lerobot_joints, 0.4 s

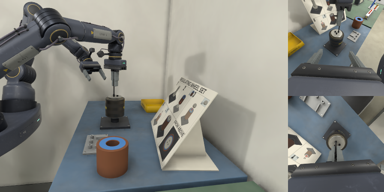R joints -21 59 31 51 -41 90 3, 545 71 217, 0 0 -100, -70 71 0, 4. L joints -10 8 -34 115 51 53 65, 446 221 224, 45 -65 -61, -82 -57 0, 88. Torso joints 512. Base. Camera 520 -819 363, 19 96 -23, 98 -19 4
{"right_j1.pos": -21.3, "right_j2.pos": 59.5, "right_j3.pos": 31.1, "right_j4.pos": 50.7, "right_j5.pos": -41.2, "right_j6.pos": 90.0, "right_j7.pos": 2.8, "right_grip.pos": 4, "left_j1.pos": -9.5, "left_j2.pos": 8.4, "left_j3.pos": -34.2, "left_j4.pos": 115.3, "left_j5.pos": 50.9, "left_j6.pos": 52.6, "left_j7.pos": 65.1, "left_grip.pos": 80, "t1.pos": 511.6, "forward.pos": 0.0, "left.pos": 0.0, "turn_left.pos": 0.0}

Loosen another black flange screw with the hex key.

{"right_j1.pos": -18.6, "right_j2.pos": 60.4, "right_j3.pos": 38.8, "right_j4.pos": 52.4, "right_j5.pos": -47.1, "right_j6.pos": 91.6, "right_j7.pos": -48.3, "right_grip.pos": 0, "left_j1.pos": -9.5, "left_j2.pos": 8.4, "left_j3.pos": -34.2, "left_j4.pos": 115.3, "left_j5.pos": 50.8, "left_j6.pos": 52.5, "left_j7.pos": 65.2, "left_grip.pos": 80, "t1.pos": 511.2, "forward.pos": 0.0, "left.pos": 0.0, "turn_left.pos": 0.0}
